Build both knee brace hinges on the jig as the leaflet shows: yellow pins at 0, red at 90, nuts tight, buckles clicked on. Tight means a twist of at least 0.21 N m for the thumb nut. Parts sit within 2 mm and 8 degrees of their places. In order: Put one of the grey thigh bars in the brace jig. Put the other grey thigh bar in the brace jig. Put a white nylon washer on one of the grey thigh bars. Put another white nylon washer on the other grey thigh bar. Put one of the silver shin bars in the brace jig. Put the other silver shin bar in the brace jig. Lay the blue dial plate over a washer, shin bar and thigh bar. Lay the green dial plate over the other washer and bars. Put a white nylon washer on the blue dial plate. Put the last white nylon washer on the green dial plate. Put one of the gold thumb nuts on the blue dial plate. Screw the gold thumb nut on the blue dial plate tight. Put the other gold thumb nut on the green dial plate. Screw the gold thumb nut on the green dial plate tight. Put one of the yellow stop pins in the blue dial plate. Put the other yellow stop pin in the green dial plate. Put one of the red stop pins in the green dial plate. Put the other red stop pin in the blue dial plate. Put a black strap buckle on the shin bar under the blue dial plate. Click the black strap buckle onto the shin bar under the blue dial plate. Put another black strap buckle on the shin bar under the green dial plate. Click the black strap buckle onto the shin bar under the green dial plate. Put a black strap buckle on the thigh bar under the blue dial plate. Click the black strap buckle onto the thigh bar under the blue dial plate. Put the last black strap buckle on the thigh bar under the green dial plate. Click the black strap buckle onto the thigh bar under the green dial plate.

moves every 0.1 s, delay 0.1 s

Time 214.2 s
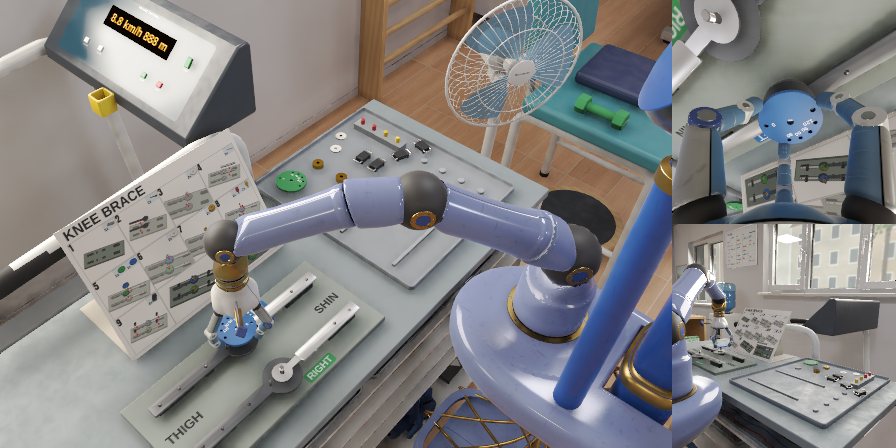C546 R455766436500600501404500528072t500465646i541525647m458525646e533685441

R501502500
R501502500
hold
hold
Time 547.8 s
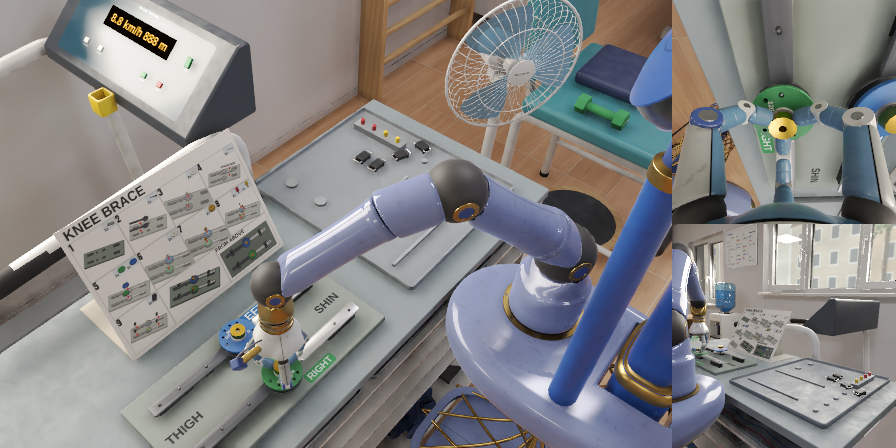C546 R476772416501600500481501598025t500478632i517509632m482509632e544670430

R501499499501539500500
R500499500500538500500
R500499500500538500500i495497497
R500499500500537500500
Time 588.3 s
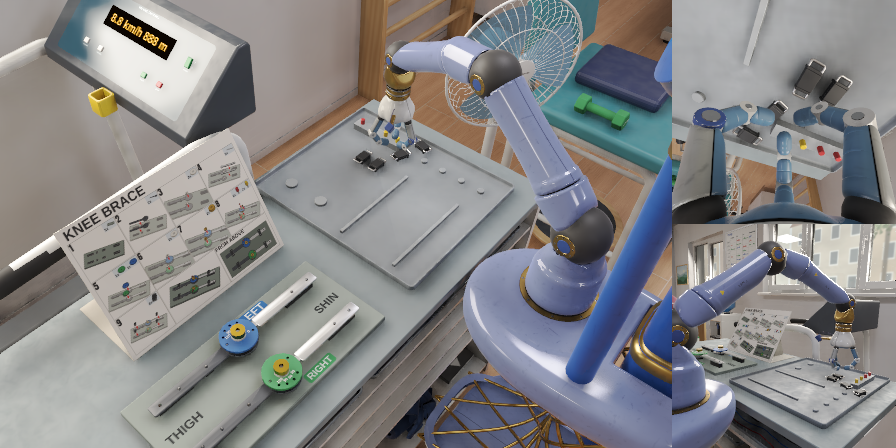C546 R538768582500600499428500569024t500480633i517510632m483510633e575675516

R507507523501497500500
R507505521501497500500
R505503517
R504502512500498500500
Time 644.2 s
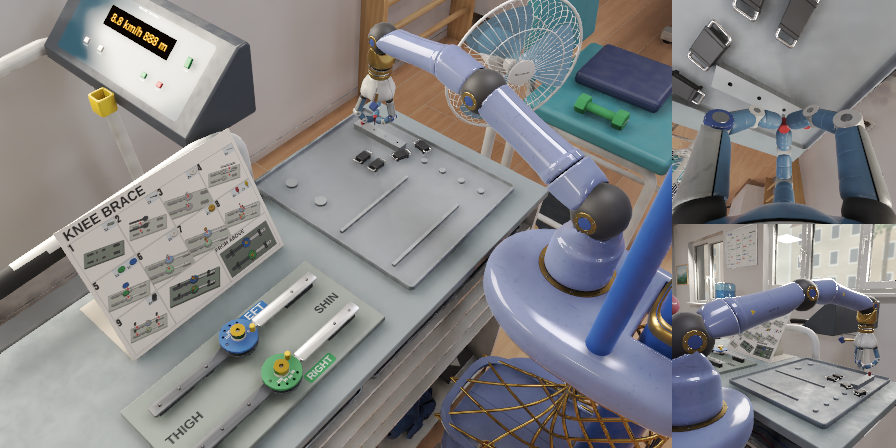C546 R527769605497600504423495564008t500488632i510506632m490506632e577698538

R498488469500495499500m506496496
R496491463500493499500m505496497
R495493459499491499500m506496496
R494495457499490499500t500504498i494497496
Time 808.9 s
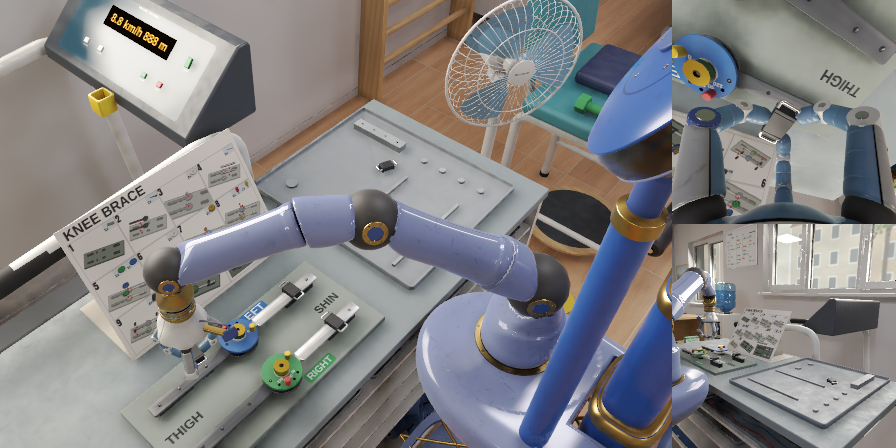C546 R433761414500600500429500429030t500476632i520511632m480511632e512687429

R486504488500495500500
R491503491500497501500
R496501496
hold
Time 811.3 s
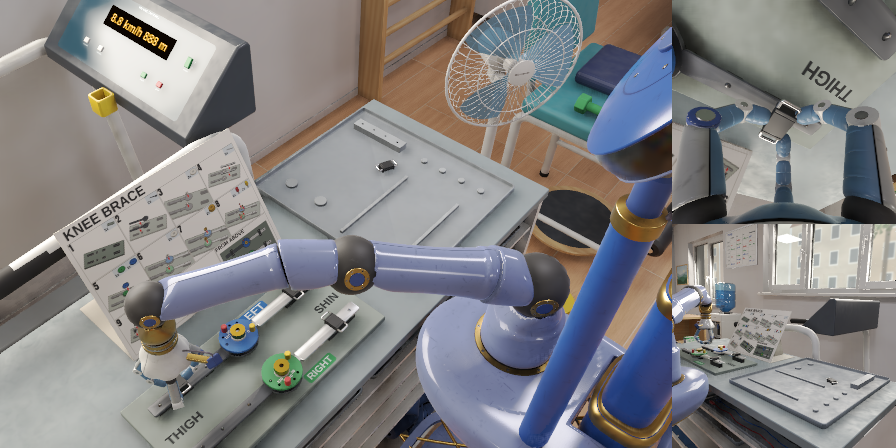C546 R426772406500600500435500424030t500476632i520511632m480511632e506704422

R500506500
R500505501
R500504501
R500504500
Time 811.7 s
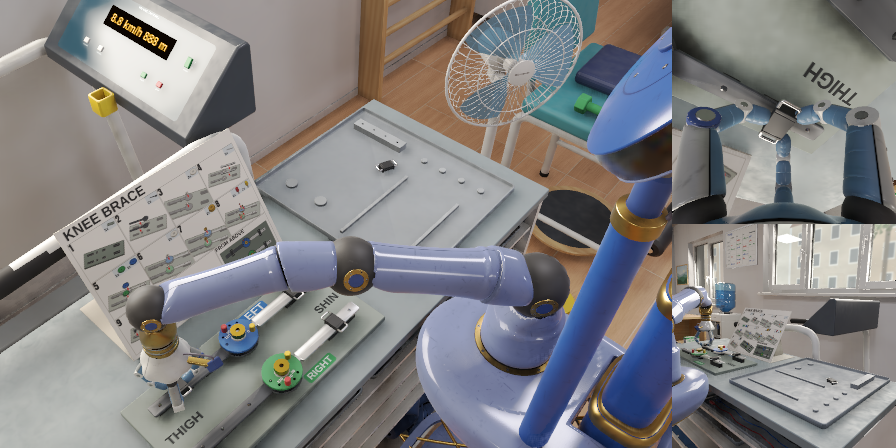C546 R426775407500600500435500424030t500476632i520511632m480511632e506705422

hold
hold
hold
R500500500
R500501501
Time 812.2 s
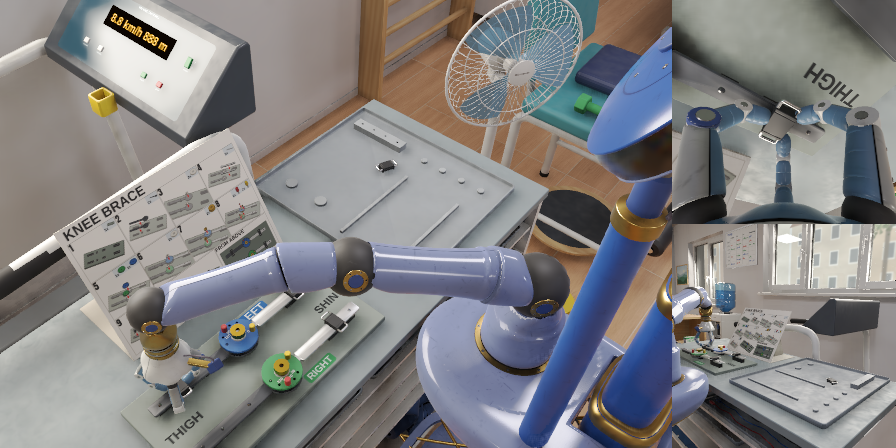C546 R426776406500600500435500424030t500476632i520511632m480511632e506705422

R500501501i498497498
R500501501
R501501500
R501501500
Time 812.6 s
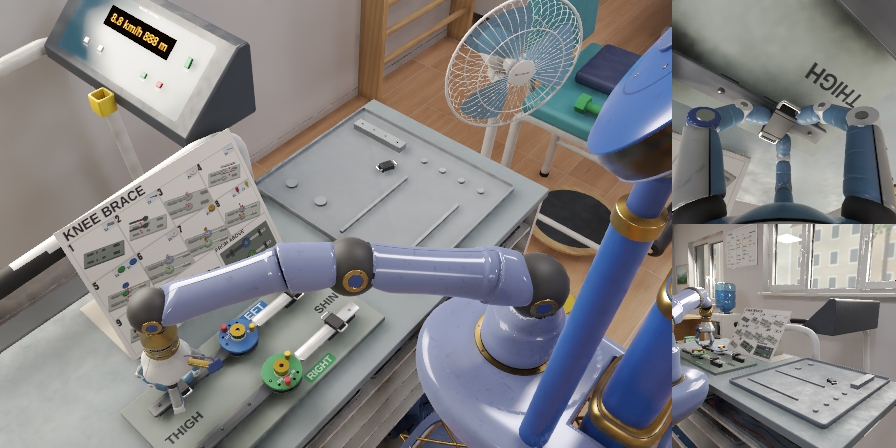C546 R426776407500600500435500424030t500476632i520511632m480511632e506705423

hold
R500501500
hold
R500501500
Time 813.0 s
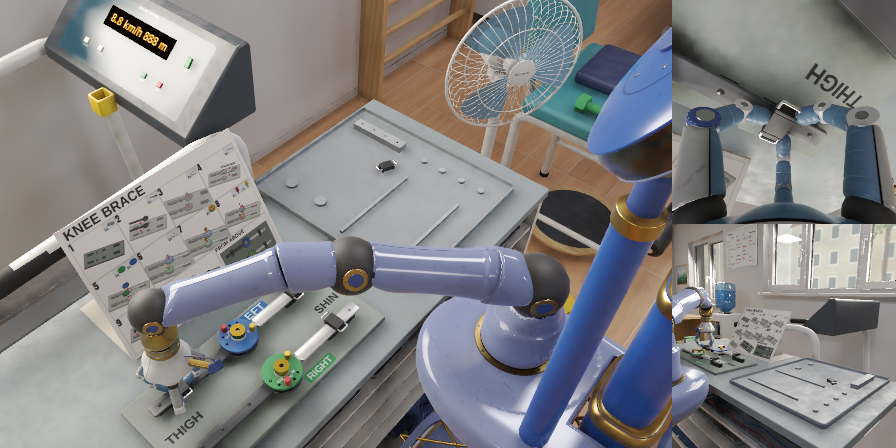C546 R426777407500600500435500424030t500476632i520511632m480511632e506705423

R500502500
hold
R500499500
hold
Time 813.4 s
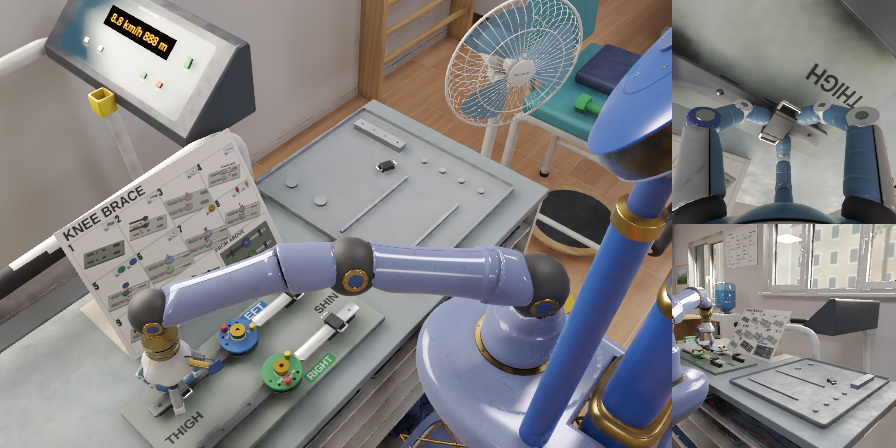C546 R426777407500600500435500424030t500476631i520511632m480511632e506705423

R500500500
hold
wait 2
Rt500503499m502497498
R499500500t500501500i500499500m501499500
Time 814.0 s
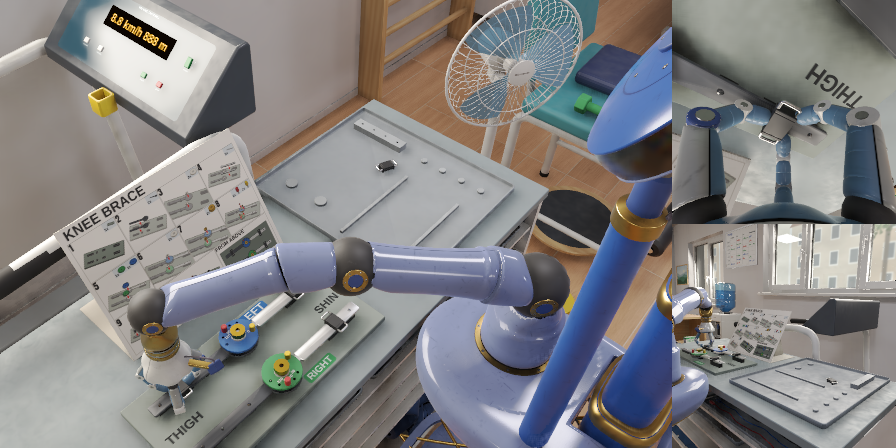C546 R426777407500600500435500424030t500476631i520511632m480511632e506705423

Rt500499500i501500500m499500500
R500499500t500499500i501501500m499501500
Rt500498500i502501500m498501500
Rt500498500i503501500m497501500
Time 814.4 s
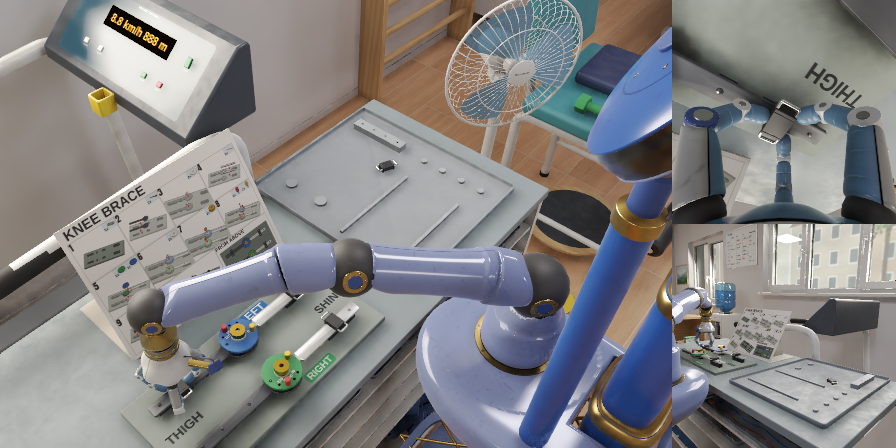C546 R426777407500600500435500424033t500474632i521512632m479512632e506706422

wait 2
Ri501501500m499501500
R500499500
Ri501501500m499501500
R500496500
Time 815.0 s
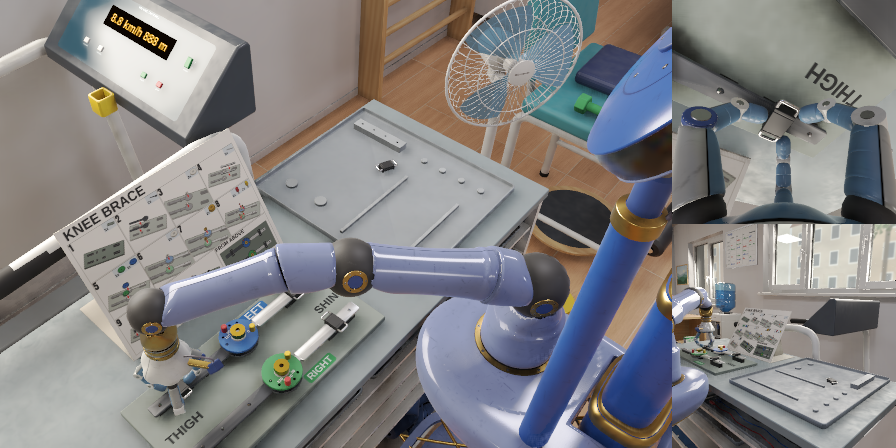C546 R426776407500600500435500424038t500472632i524513632m477513632e506706422

R501493501
R501492502
R501492503t500501500i499500500
R502493503
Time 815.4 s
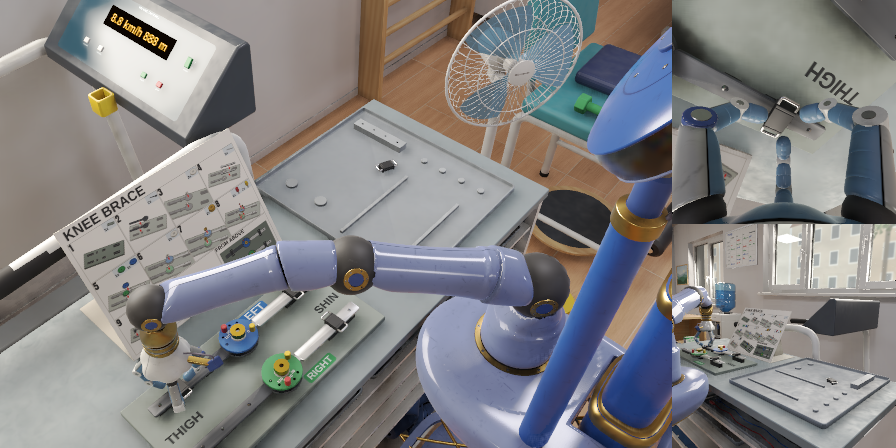C546 R426774407500600500435500424040t500472632i524513632m476513632e506704423

R503495504
R502497503t500502500i497499499m503499499
R501498502t500501500i499500500m501500500
Rt500501500i498499499m502499499
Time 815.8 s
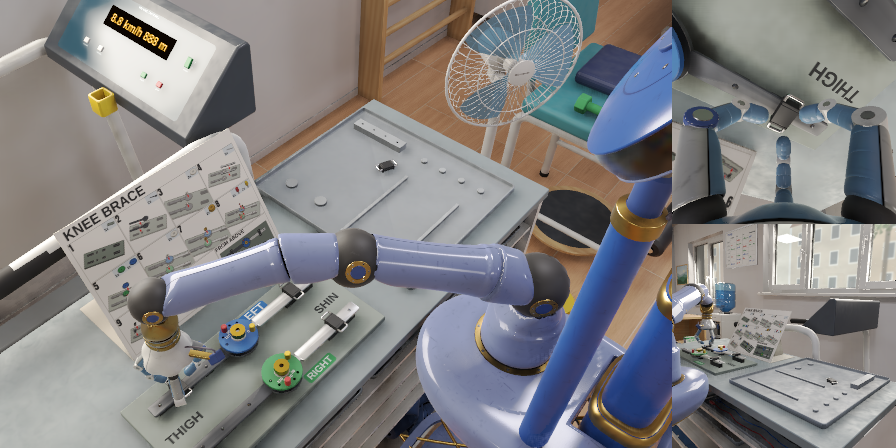C546 R427772408500600500435500424038t500473632i523513632m476513632e507701424

Rt500500501i501500501m500500501
hold
hold
R500501499t500502500i498499500m502499500
Rt500508500i493496500m507496500
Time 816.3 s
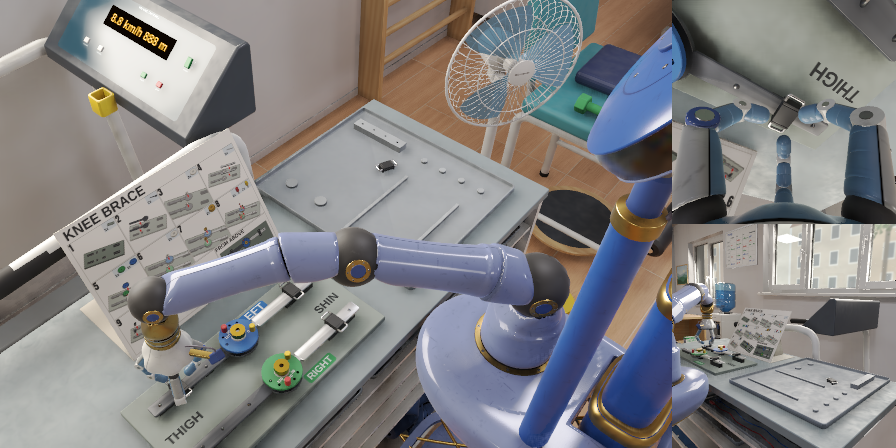C546 R427772409500600500435500424036t500474633i523513633m477513633e507701424

R501501499t500512500i489494500m510494500
R501501499t500504500i495498500m504498500
Rt500502500i495497500m505498500
R500500499t500502500i495497500m505498500
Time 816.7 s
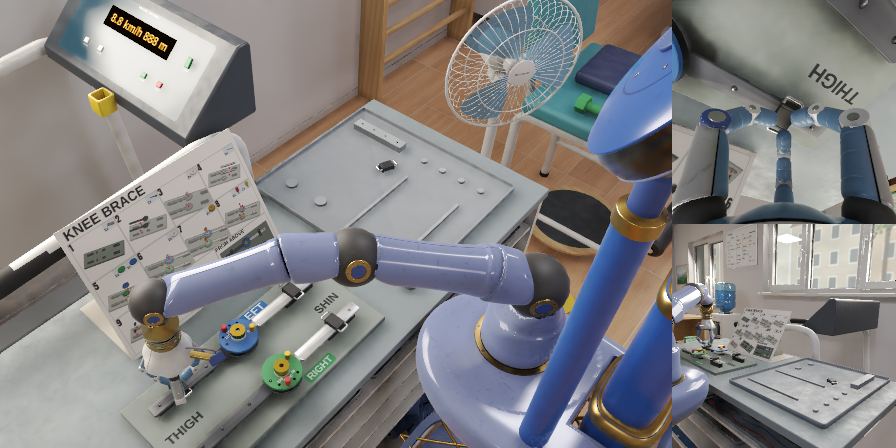C546 R427773408500600500435500424019t500483633i515509633m485509633e507701424

hold
R501500500t500504500i495497500m505497500
R501501500t500505500i495497500m504497500
R500502500t500505500i495497500m504497500
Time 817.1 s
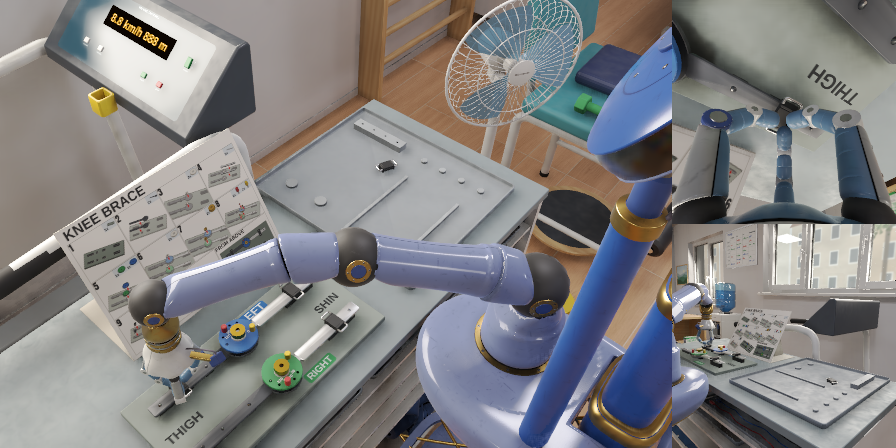C546 R427773408500600500436500424008t500486633i509505633m490506633e507701424

R500503500t500505500i495497500m505497500
R500503500t500505499i496498499m505497499
Rt500505500m504498499
R500502501t500503498i495497497m505498497
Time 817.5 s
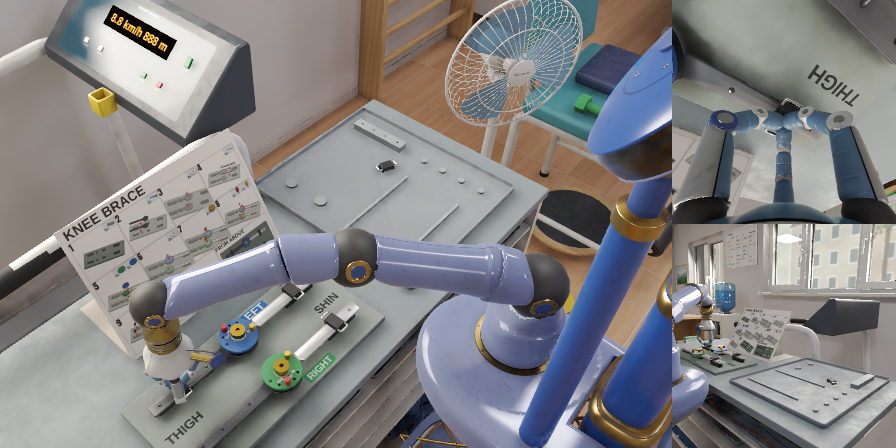C546 R427774408500600500435500424000t500492633i506503634m493504634e507701424

R500504501t500508494i487493490m512493490
R500505501t500514488i479488481m520489481
R500505501t500518485i475486474m524486475
R500505501
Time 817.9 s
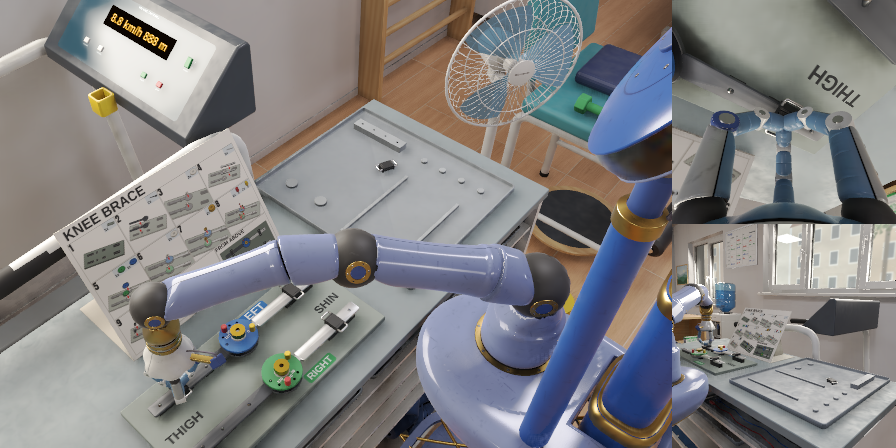C546 R427774408500600500436500424000t500493632i505503633m495503632e507702424

R501506501t500517486
R501507501
R500508501
R500509501i477487476
hold
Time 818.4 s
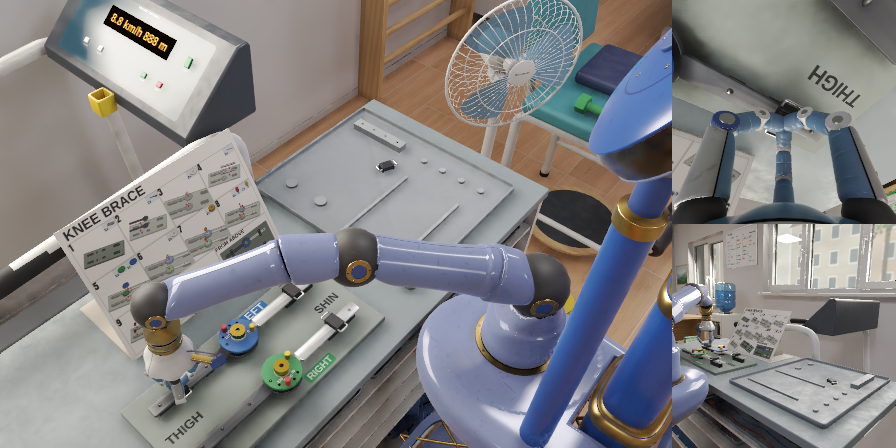C546 R427774408499600500435499424000t500494632i505503632m495503632e507701424

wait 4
R500506501
R501503501
R501500501
R500497501
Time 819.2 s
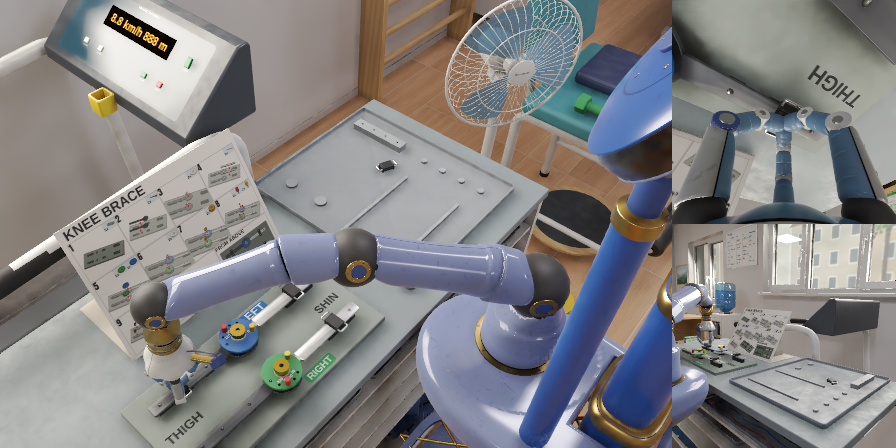C546 R427774408500600500435500424000t500494632i505503632m495503632e507701424

R500495500t500511491i483490484m517491484
R500495500t500504497i493496494m507496494
R499497500t500493501i507504500m494504500
R498499499t500498501i503502500m497502500
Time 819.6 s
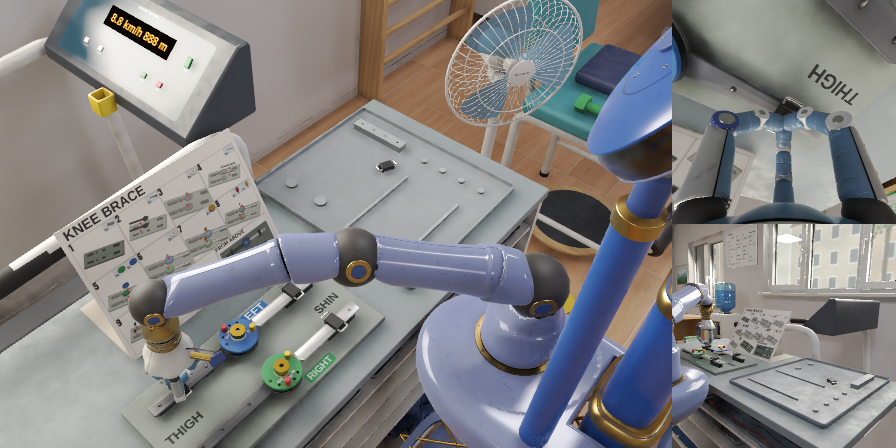C546 R427773408500600500435500424000t500493632i506503633m494503632e507701424

R498500499t500493501i506504500m494504500
R498500499t500490500i509506500m491506500
Rt500484501i513508500m487508500
Rt500486500i513508500m487508500
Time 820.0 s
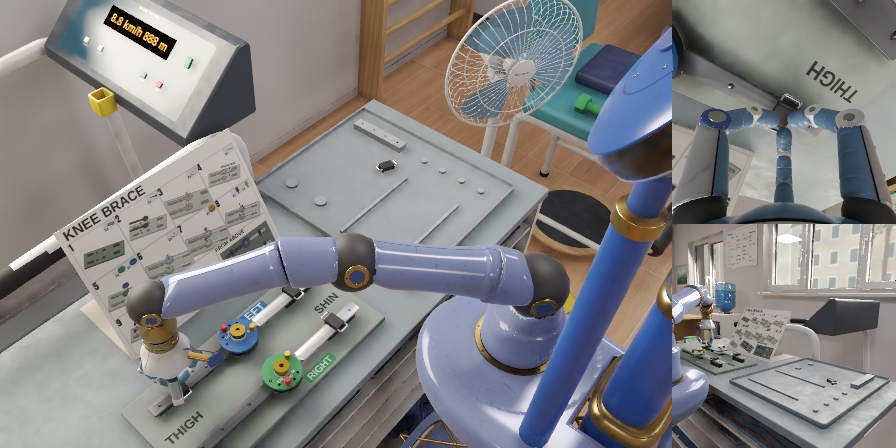C546 R426773408500600500435500424016t500483633i514508632m486508632e506703423

R500500500m491505501
hold
hold
hold
R500501500
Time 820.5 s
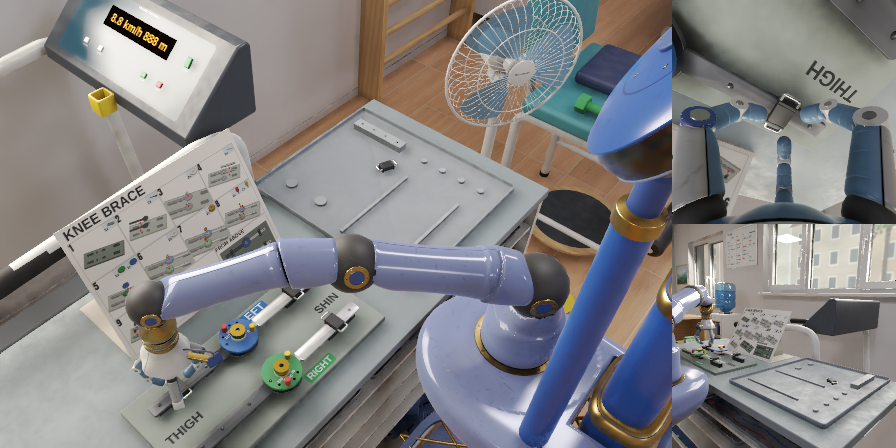C546 R426773408500600500435500424041t500471633i525514632m476514633e506704423

R500502499
R500503499
R500504499
R500505499
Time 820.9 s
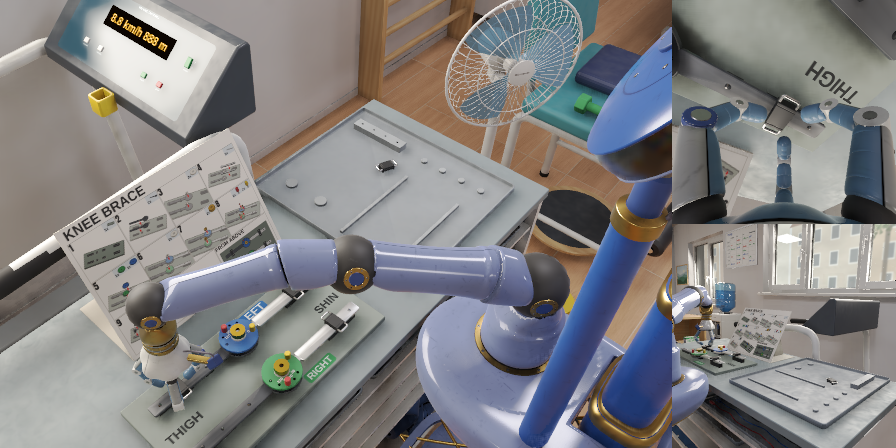C546 R426774407500600500435500424041t500471633i525515632m476514633e506704423

R500505499
R500505500
R500504500
R499503500
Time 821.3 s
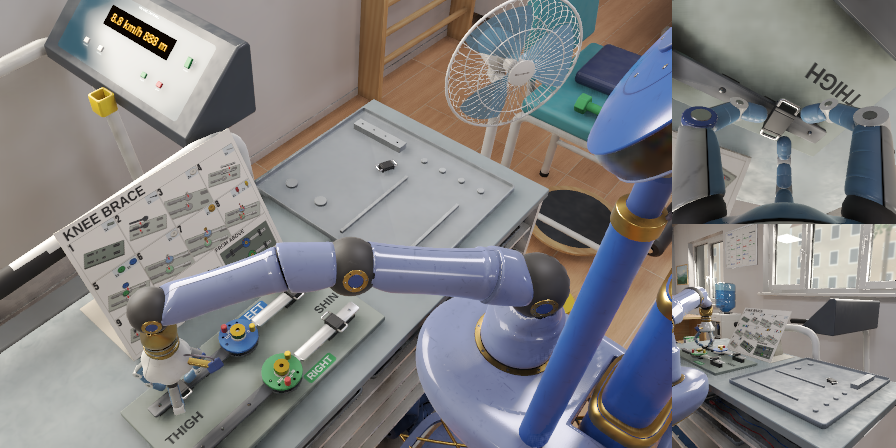C546 R426776407500600500435500424041t500471633i525515632m476514633e506705423

hold
hold
hold
Rt500504500i497498500m503498500
Rt500503499i497498499m503498499
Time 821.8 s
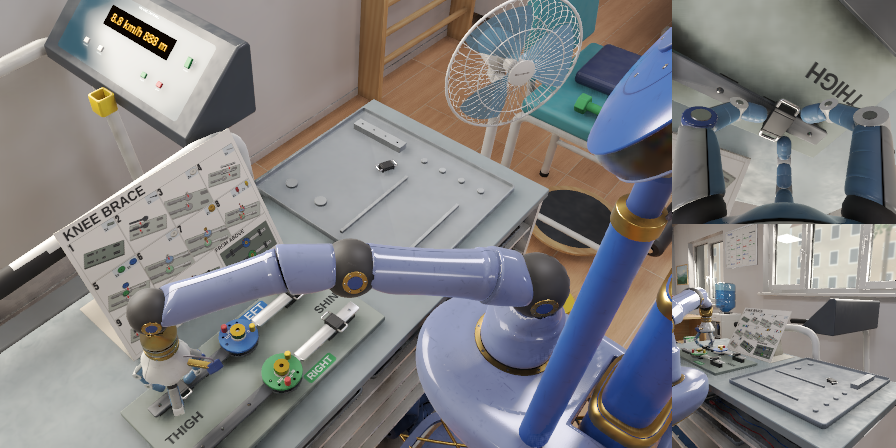C546 R426777407500600500435500424041t500471633i525515632m476514633e506706422

Rt500502500i500499500m501499500
Ri500499500m501499500
Rt500502499i497498499m504498498
Rt500505497i493497497m507496496
Rt500506497i492496496m507496496
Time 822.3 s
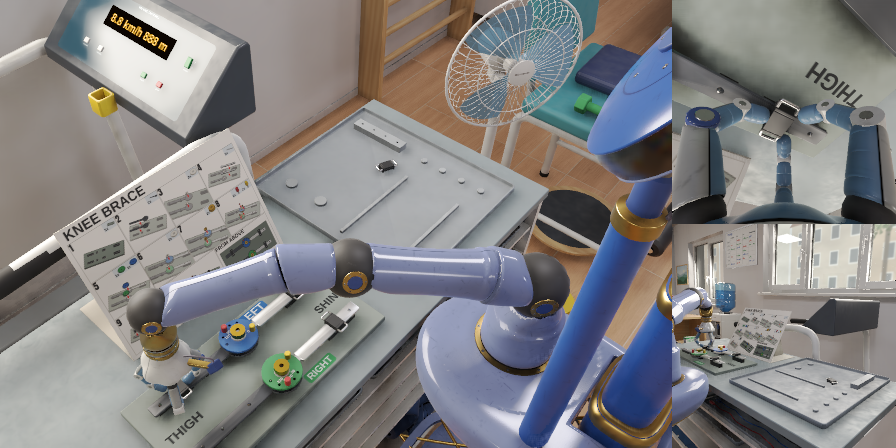C546 R426777407500600500435500424033t500474632i522512632m479512632e506706422

Ri495497497
Rt500506498i495496498m505496498
Rt500505498i498497499m501497499
Rm501497500
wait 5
Rm500496500
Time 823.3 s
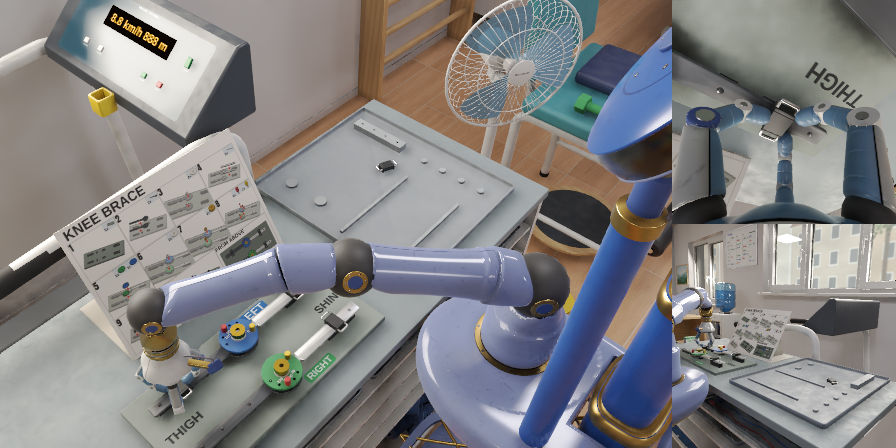C546 R426777407500600500436500424029t500475632i519511631m483511632e506706422

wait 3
R500499500
hold
R500499500
R500498500
Rt500506497i497496498m500495498
R500497500t500507497m501494498
Rt500507496i496495497m502494497
hold
R501499500
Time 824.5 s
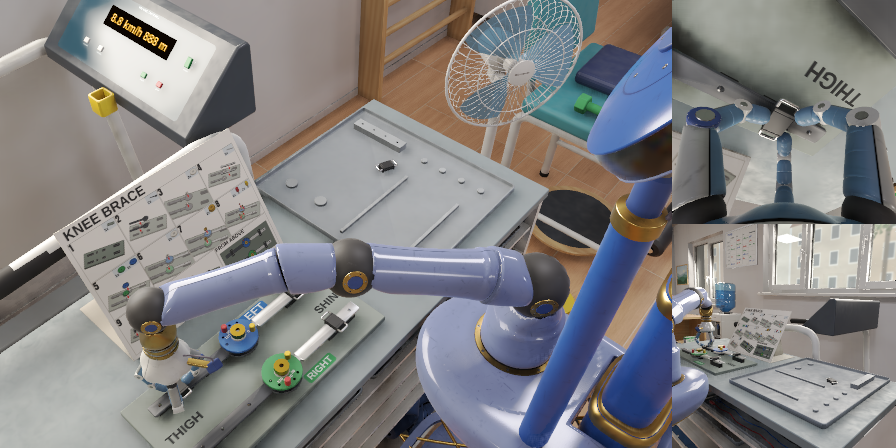C546 R425776407500600500436500424029t500475632i519511631m482511632e506706422

Rt500506497i498496498m501495498
Rt500505498i499497499m500496499
hold
Rt500505497
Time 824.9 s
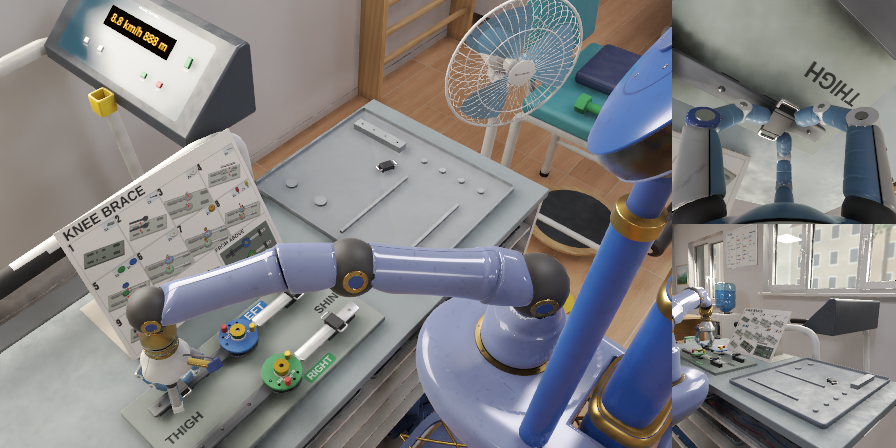C546 R426776407500600500435500424029t500475632i519511631m482510631e506705422

Rt500506497m500497499
hold
hold
R500499500
R500497500
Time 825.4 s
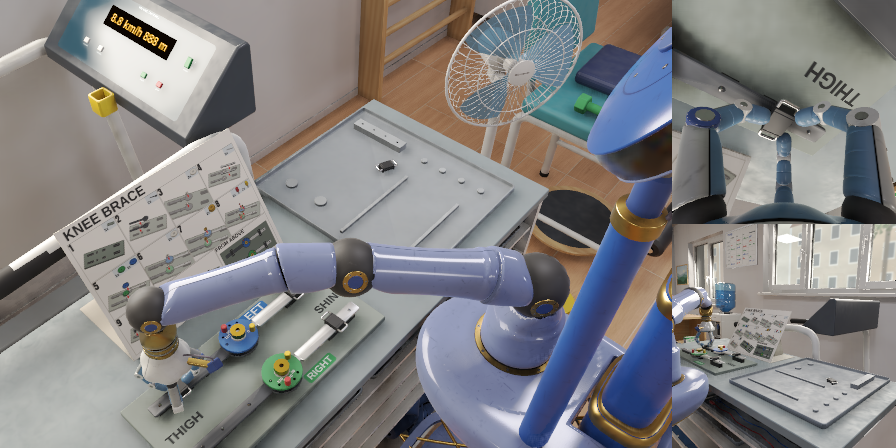C546 R426776407500600500435500424029t500475632i519511631m482511632e506706422

R501496500
R500496500
R500497501
hold
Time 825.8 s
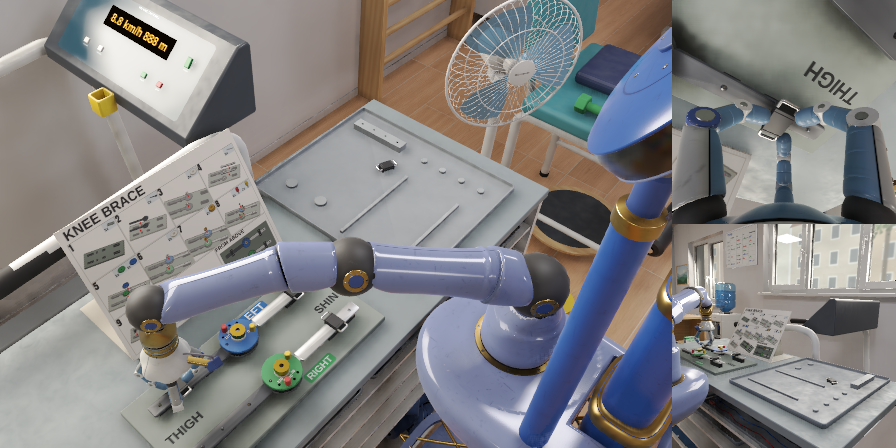C546 R426774407500600500435500424029t500475632i519511631m482511632e506705422

R500498500
R500499500
hold
hold
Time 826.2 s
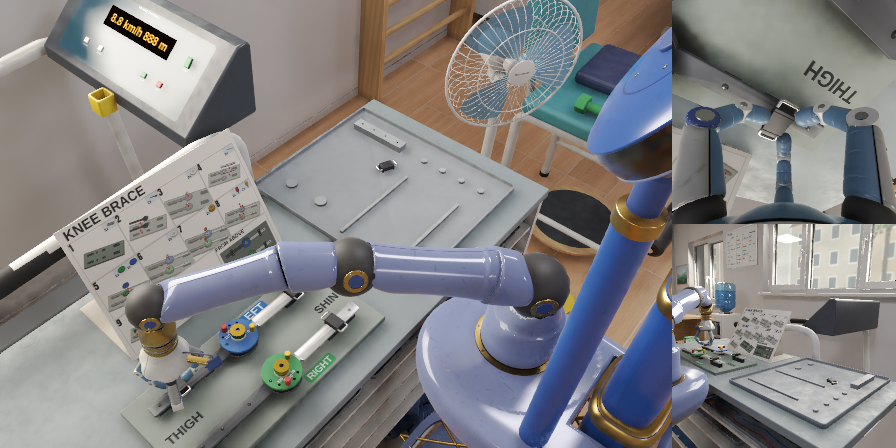C546 R426774407500600500435500424029t500475632i519511631m482511632e506705422

hold
R500501500
R500502500
R501502500
R501502500
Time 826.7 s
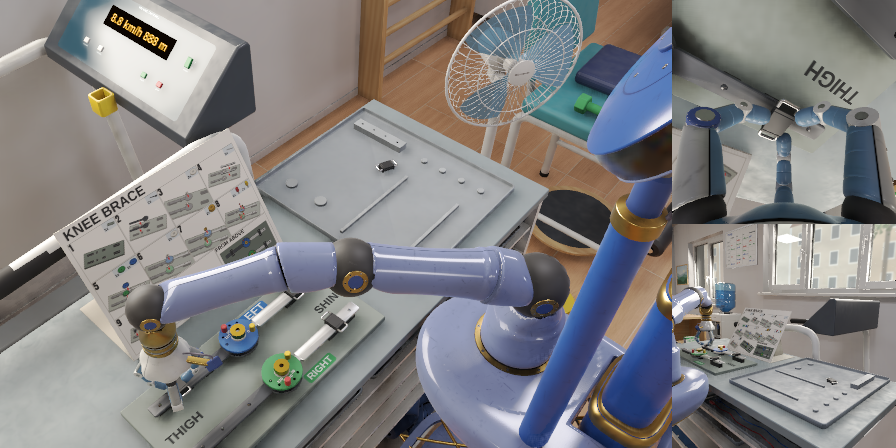C546 R426775407500600500435500424029t500475632i519511631m482511632e506705422

hold
R500501500
R500501500
R500501500
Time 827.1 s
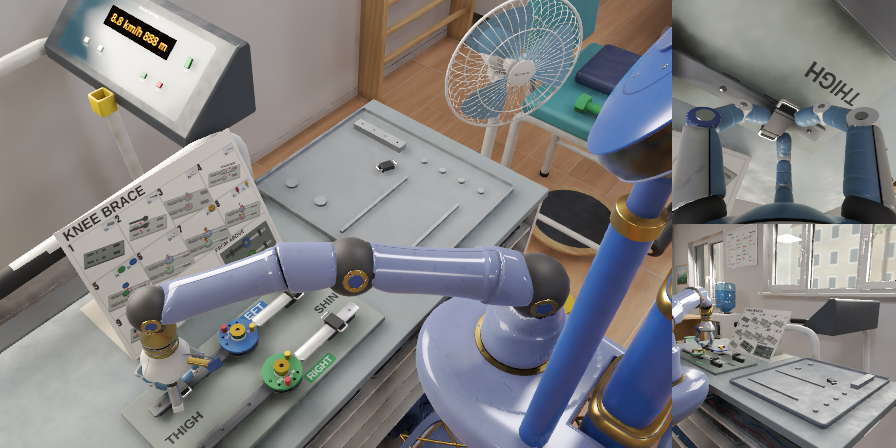C546 R426775407500600500435500424029t500475632i519511631m482511632e506705422

R500501500
R500501500
R500501500
R500501501
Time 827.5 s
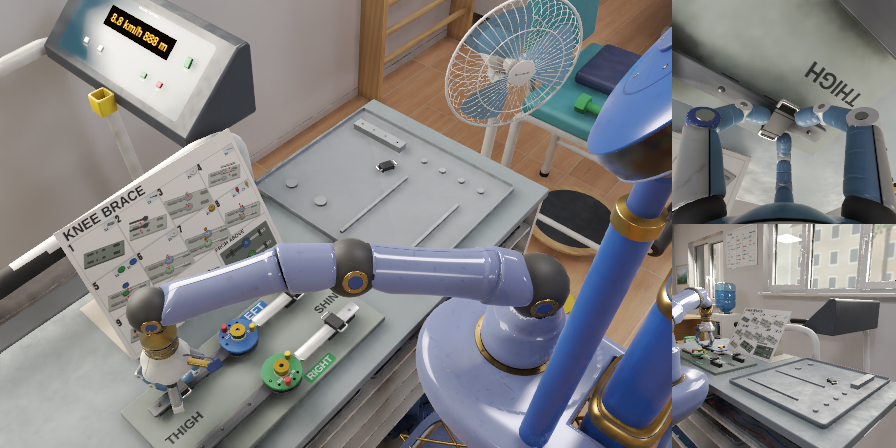C546 R426776407500600500435500424029t500475632i519511631m482511632e506706422

R500501500
R500501500
R500501500
R501502500
